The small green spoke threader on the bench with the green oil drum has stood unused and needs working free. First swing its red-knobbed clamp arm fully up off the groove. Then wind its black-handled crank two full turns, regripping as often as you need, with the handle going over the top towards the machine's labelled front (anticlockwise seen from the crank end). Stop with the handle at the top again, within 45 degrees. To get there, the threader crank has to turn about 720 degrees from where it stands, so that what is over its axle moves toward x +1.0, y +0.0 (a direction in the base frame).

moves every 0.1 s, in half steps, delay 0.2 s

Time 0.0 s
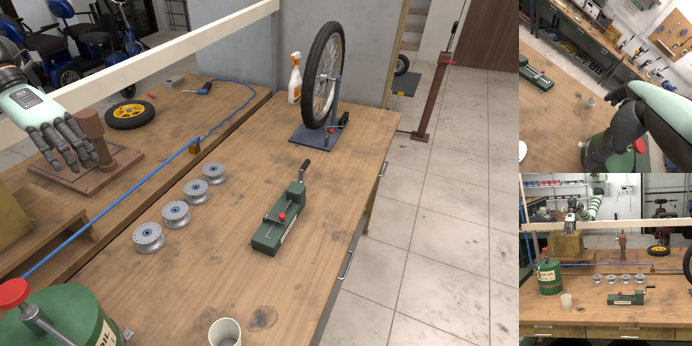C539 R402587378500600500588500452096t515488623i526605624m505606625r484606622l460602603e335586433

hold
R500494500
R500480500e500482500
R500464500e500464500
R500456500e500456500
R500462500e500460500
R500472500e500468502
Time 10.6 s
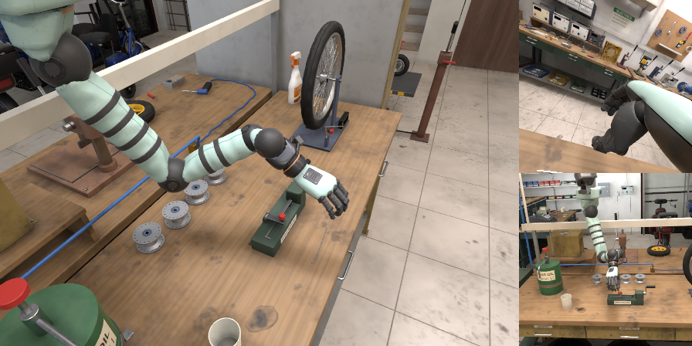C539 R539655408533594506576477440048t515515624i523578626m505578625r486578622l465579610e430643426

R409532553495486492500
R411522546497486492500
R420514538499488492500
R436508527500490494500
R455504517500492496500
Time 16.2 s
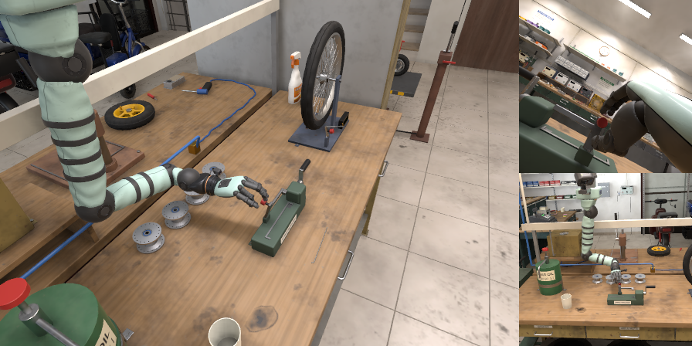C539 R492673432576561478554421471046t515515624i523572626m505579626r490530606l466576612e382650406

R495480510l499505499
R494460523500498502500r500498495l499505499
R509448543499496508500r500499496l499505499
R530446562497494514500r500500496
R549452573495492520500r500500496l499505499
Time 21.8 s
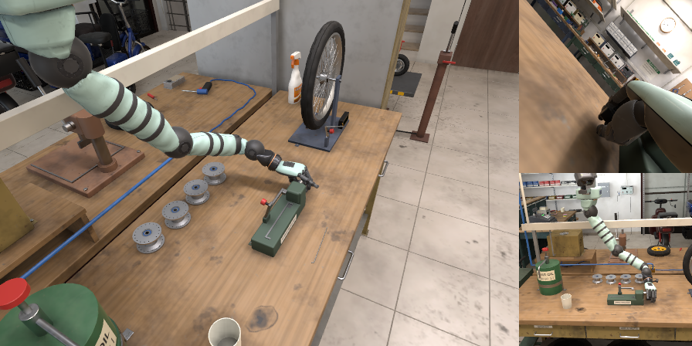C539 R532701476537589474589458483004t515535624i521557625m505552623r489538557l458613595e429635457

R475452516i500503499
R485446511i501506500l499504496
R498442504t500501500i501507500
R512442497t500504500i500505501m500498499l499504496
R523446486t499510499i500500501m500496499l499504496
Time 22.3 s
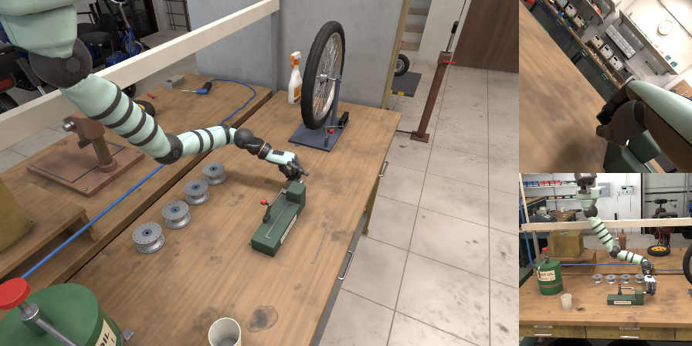C539 R524690480537589474589458483008t515533625i521559625m505554624r489538559l457615593e421639455

R537452479t499520496i500496501
R548464473t499530491i500496500m500499500l499503496
R550476470t501530487i500497499m500501500l499503496
R550490470t502520489m500502500l499503496
R552500470t502509494
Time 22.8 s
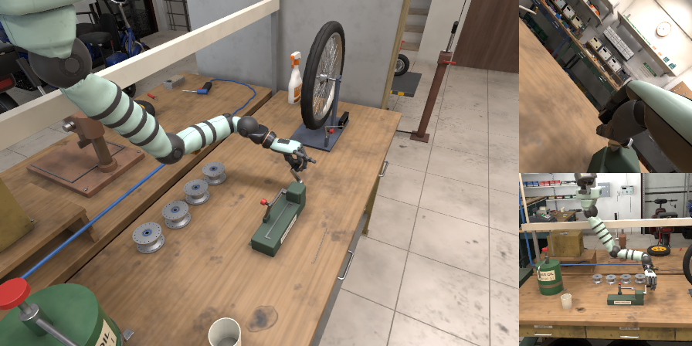C539 R530678478537589474589458483000t514540624i522560626m505550623r489538559l456620588e424638455

R550510472t501497499i500496499l499503496
R546520475t501486505i500495500l499503496
R538532477t501483506i500497500l499503496
R527544484t501487505i500501500
R511556491t499492503r500499501
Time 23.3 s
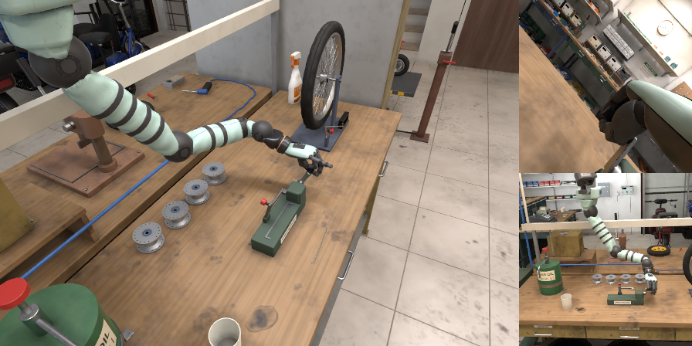C539 R542680471537589473589458483000t516542621i521557625m505552623r489538558l456622586e432635453

R500562498t498502500r500498502
R488558505t498505499r500497502
R479552512t499506498r500498501
R467544516r500499500
R460534523r500501498
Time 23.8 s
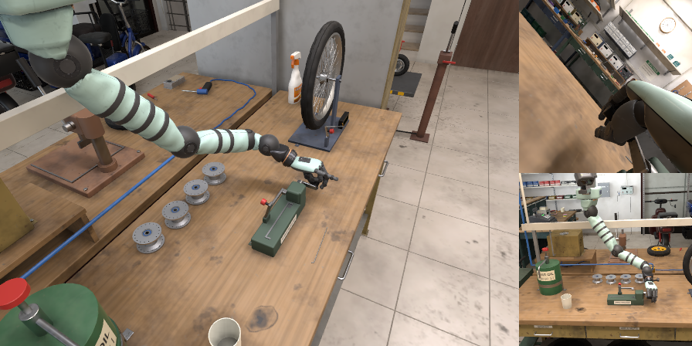C539 R546694469537589474589458483009t515532625i521558625m505552623r489536560l455624583e436632454

R452524529t500501500i499493499r500503497
R450510532i499491498r500502499
R450496532
R452484529
R456472525i499494499
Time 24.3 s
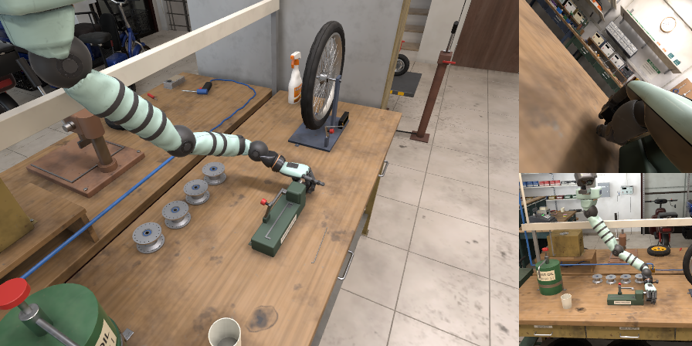C539 R535702475537589474589458483005t515535624i522560626m505552623r489538558l455624583e431634457

R464462523
R473454518
R483446513i499493498
R494442504m500499500
R506442498t500504499i499493498
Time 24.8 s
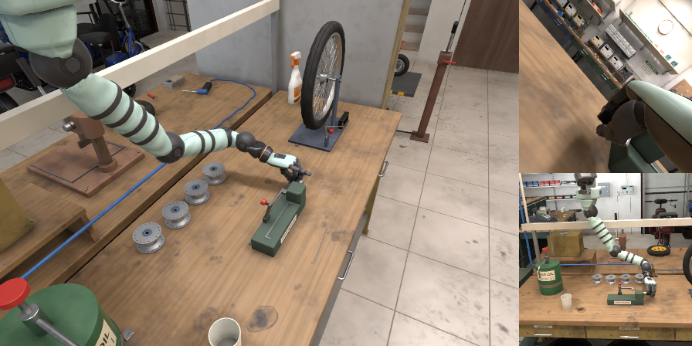C539 R525694480537589474589458483005t515535625i521557626m505553624r489538558l455624583e422638456

R519446489t500509498m500496499
R533452482t499518496
R544462475t498526492m500499499
R546474473t499529490m500501500
R540486477t500524490m500502500
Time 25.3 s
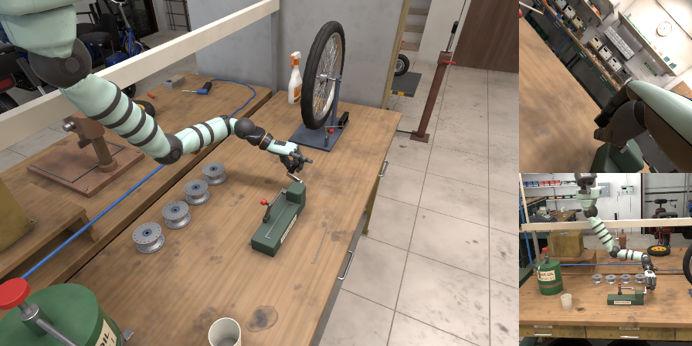C539 R527680479537589474589458483006t515530626i521551624m505550623r489538558l455624583e423639455

R531494482t501517494
R519494491t501508497
R510494495t502500501m500499500
Rt503492503
hold
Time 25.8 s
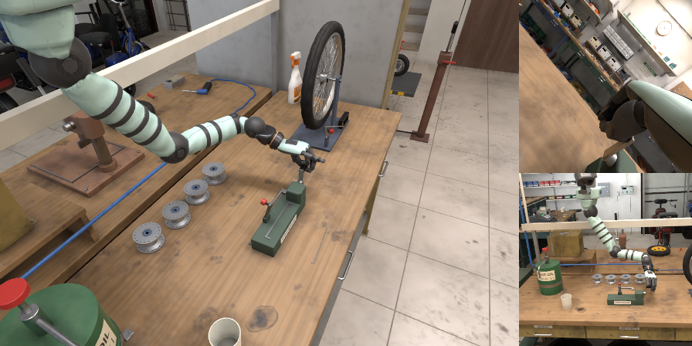C539 R535677475537589474589458483000t514544622i521556626m505553624r489538558l455624583e427637454

R504498500t501494500i501507501m500509502
Rt501484500i501507501m500507500
Rt502484499m500507499
Rt499481499i501507500m500508499
Rt498488499i501507500m500509501
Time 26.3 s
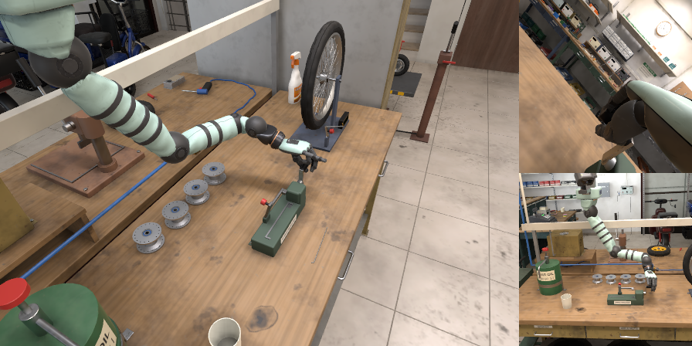C539 R536677474537589474589458483011t517532624i521558626m505558625r489538558l455624583e428637454

Rt497494500i501507500m500510502
Ri501507500m500511502
Ri501508500m500510501
Ri501508500m500509500
Ri501509500
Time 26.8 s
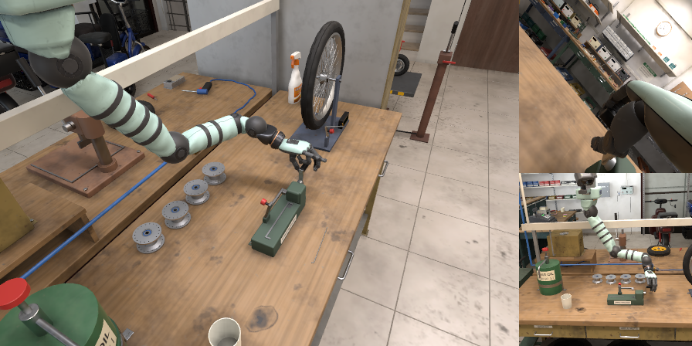C539 R536677474537589474589458483041t515513624i522567626m505571625r489538558l455624583e428637454

Ri501507500m500503500
hold
hold
R490480507
R479456514
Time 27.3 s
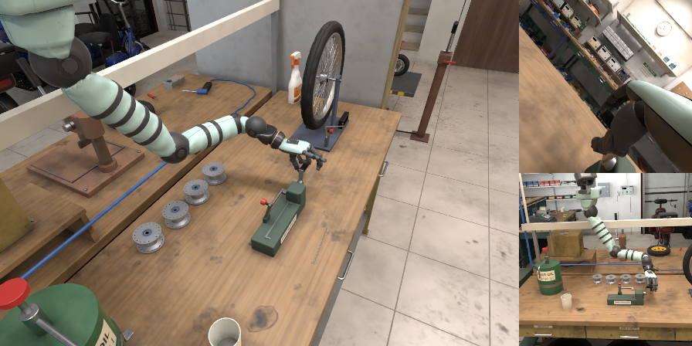C539 R536677474537589474589458483051t515514624i523579626m505580625r489538558l455624583e428637454

R467438518500496500500
R457430519500490500500
R449432516500482500500
R447438514500476500500
R451450510500478502500
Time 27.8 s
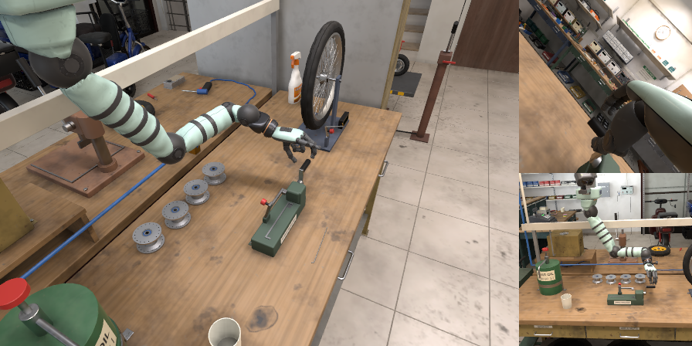C539 R529664478539589476589457486051t515514624i523580626m505580625r489538558l455624583e424639454

R455460509500482502500
R462470507500486500500
R470482504500492500500
R486490501500496500500
R496498500
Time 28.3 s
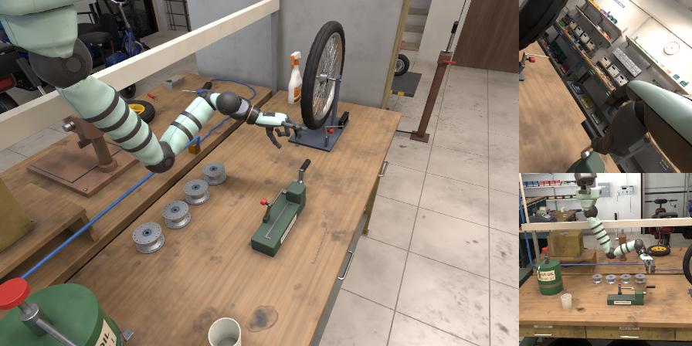C539 R516651481542589483591458503051t515514624i523580626m505580625r489538558l455624583e416643449

hold
hold
hold
hold
hold
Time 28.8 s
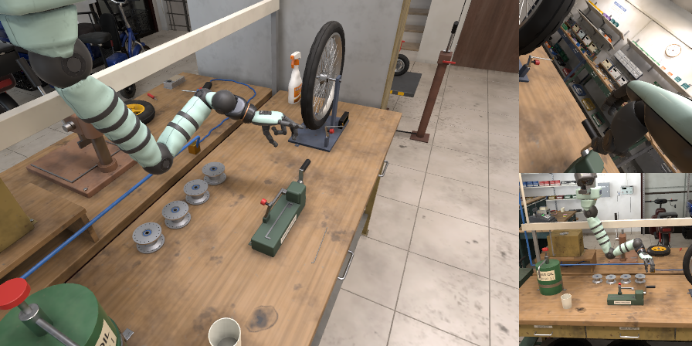C539 R514650481543589484590458505051t515514624i523580626m505580625r489538558l455624583e415643449

hold
hold
hold
hold
hold
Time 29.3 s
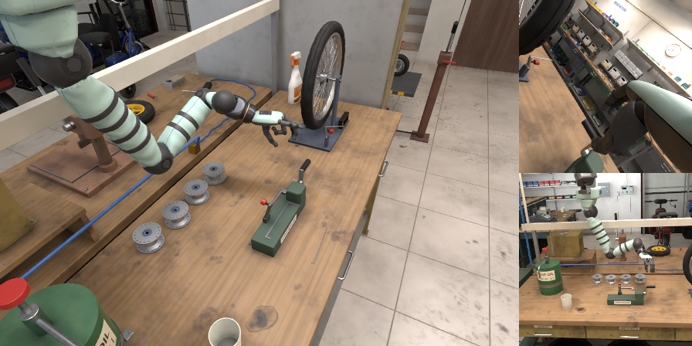C539 R514650481542589484590458505051t515514624i523580626m505580625r489538558l455624583e415643449

done
